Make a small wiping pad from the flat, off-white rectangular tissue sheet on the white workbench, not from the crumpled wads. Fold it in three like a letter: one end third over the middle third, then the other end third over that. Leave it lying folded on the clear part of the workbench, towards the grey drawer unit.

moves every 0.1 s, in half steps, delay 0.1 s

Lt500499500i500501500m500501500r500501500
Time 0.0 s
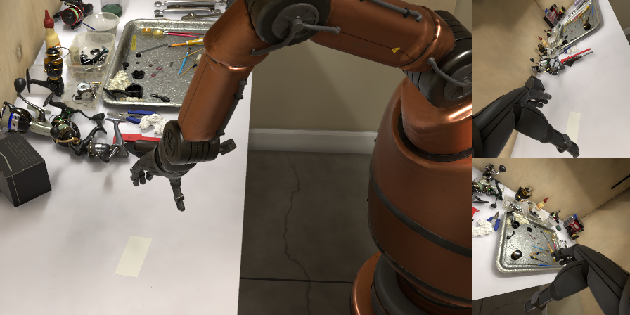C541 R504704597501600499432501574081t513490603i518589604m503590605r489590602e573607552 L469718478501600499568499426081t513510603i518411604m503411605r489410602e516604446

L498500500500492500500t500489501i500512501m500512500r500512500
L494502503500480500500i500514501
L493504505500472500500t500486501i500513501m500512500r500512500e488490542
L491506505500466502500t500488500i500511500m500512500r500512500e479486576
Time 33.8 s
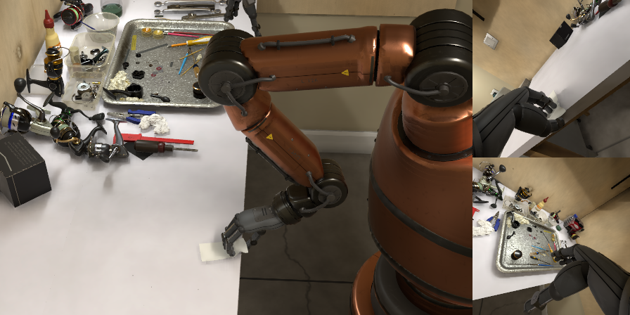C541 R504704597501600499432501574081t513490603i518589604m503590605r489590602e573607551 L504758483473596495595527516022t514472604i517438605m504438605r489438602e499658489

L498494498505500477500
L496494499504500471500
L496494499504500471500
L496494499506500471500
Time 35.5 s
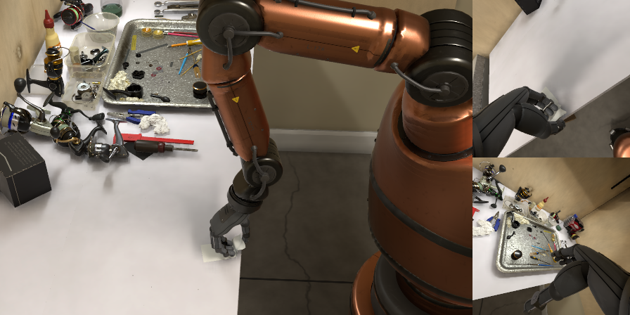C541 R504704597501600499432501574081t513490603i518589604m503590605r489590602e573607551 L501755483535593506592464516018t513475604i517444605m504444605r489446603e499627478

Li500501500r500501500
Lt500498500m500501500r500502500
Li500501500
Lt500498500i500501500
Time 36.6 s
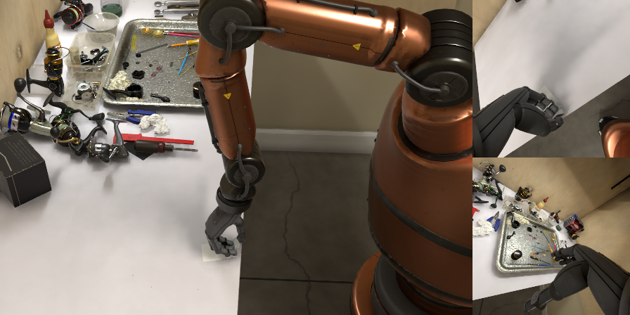C541 R504704597501600499432501574081t513490603i518589604m503590605r489590602e573607551 L501755483545589507588455516012t513470604i517446605m504445605r489451603e500626478

Lt501493498
hold
Lt501493498
Lt501493497
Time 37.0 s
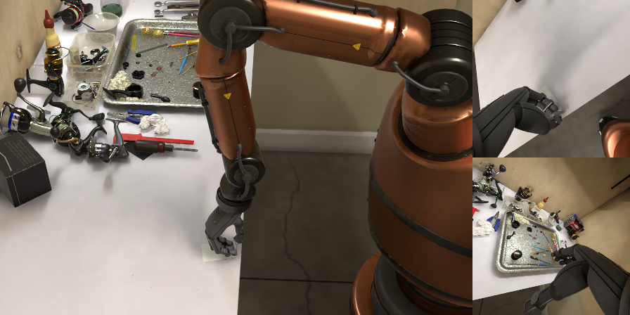C541 R504704597501600499432501574081t513490603i518589604m503590605r489590602e573607551 L501755483544589507588455516007t514465603i517445605m504445605r489451602e500626478

Lt501494497
Lt501494497
Lt501495498
hold
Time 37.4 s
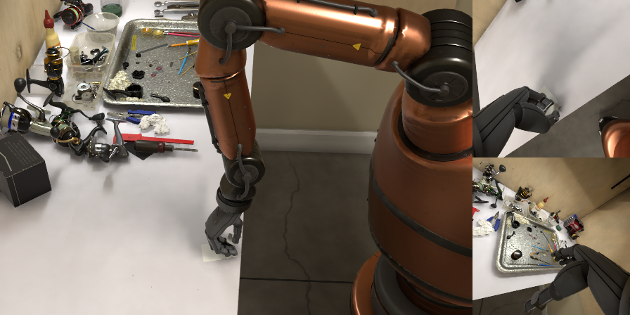C541 R504704597501600499432501574081t513490603i518589604m503590605r489590602e573607551 L501755483544589508588455516000t515458599i517445605m504445605r489451602e500626478

Lt501496499
hold
Lt501496498
Lt501496498
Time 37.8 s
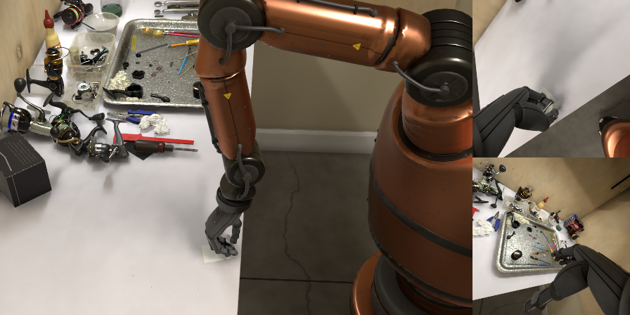C541 R504704597501600499432501574081t513490603i518589604m503590605r489590602e573607551 L501755483544589507588455516000t516455599i517445605m504445605r489451602e500626478

hold
hold
Lt501497498
hold
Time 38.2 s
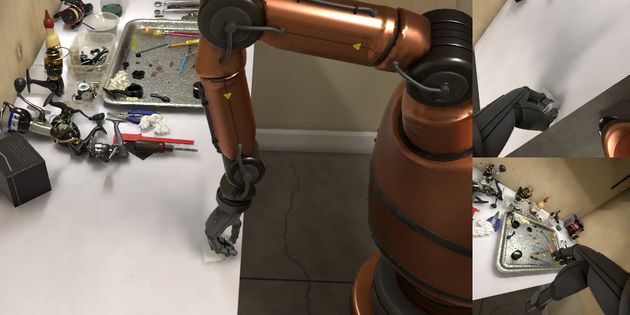C541 R504704597501600499432501574081t513490603i518589604m503590605r489590602e573607551 L501755483544589508588455516000t516454598i517444605m504445605r489451603e500626478

hold
Lt500497499
hold
hold
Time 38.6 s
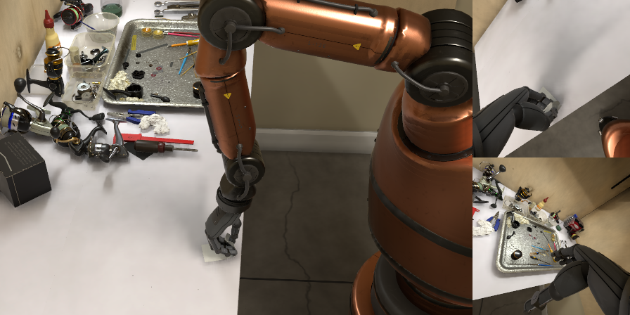C541 R504704597501600499432501574081t513490603i518589604m503590605r489590602e573607551 L501755483544589508588455516000t516453598i517444605m504445605r489451602e500626478

hold
Lt501497498
hold
hold
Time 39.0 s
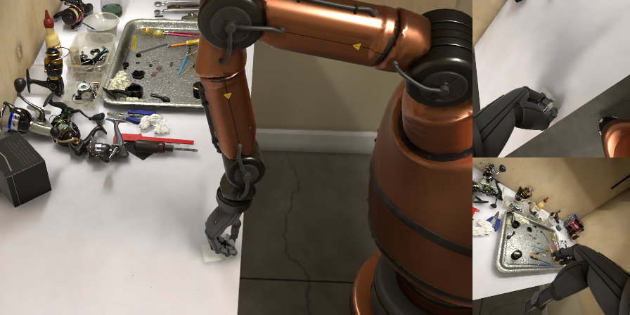C541 R504704597501600499432501574081t513490603i518589604m503590605r489590602e573607551 L501755483544589508588455516000t516452598i517444605m504445605r489451602e500626478

hold
hold
hold
Lt500497499
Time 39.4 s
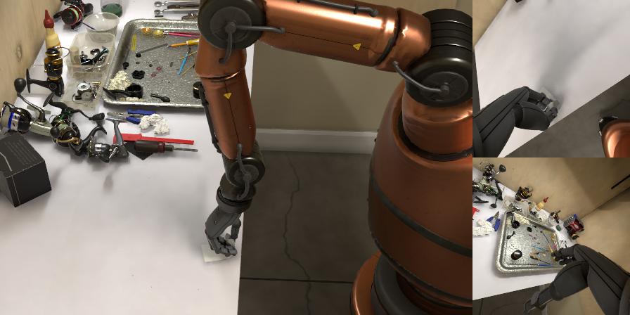C541 R504704597501600499432501574081t513490603i518589604m503590605r489590602e573607551 L501755483544589508588455516000t516452598i517444605m504445605r489451602e500626478

hold
hold
hold
hold
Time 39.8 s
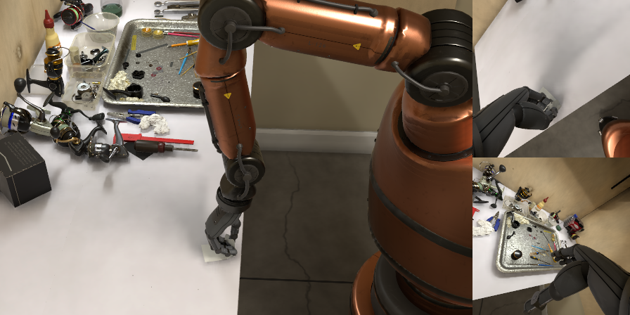C541 R504704597501600499432501574081t513490603i518589604m503590605r489590602e573607551 L501755483544589508588455516000t516452598i517444605m504445605r489451602e500626478

hold
hold
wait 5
Lt499506503
Lt499505502
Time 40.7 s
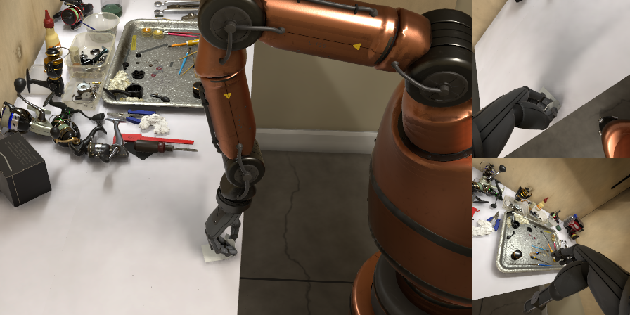C541 R504704597501600499432501574081t513490603i518589604m503590605r489590602e573607551 L501755483544589508588455516000t516452598i517444605m504445605r489451602e500626478

Lt499505502
Lt499505502
Lt499505502
Lt499505502
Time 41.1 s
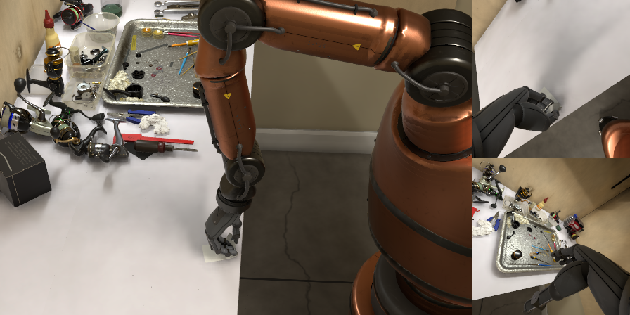C541 R504704597501600499432501574081t513490603i518589604m503590605r489590602e573607551 L501755483544589507588455516000t515457600i517445605m504445605r489451602e500626478

Lt499505502
Lt500505501
Lt500505501
Lt500504501
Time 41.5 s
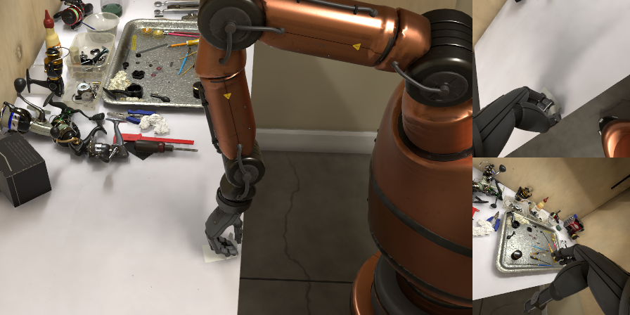C541 R504704597501600499432501574081t513490603i518589604m503590605r489590602e573607551 L501755483544589507588455516006t514463603i517445605m504445605r489451602e500626478

Lt499505501
Lt499505501
L500498500t499513501i500496500m500496500r500490500
L500494500500500502500t499513501i500494500m500494500
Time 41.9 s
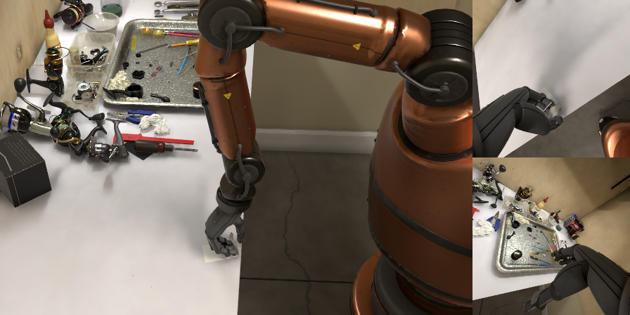C541 R504704597501600499432501574081t513490603i518589604m503590605r489590602e573607551 L501755483544589507588455516011t513469604i517445605m504445605r489451602e500626478

L502492500501500504500r500490500
L498492500501500504500
L494494499501500504500
L488496498499500504500
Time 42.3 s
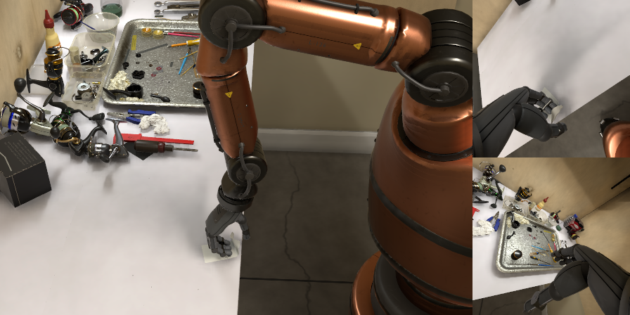C541 R504704597501600499432501574081t513490603i518589604m503590605r489590602e573607551 L501754483543590508589457515029t512481605i517440605m504440605r489440603e500625478

L485498496499500504500
L487500496499500504500
L489500496499500504500
L491502497499500506500
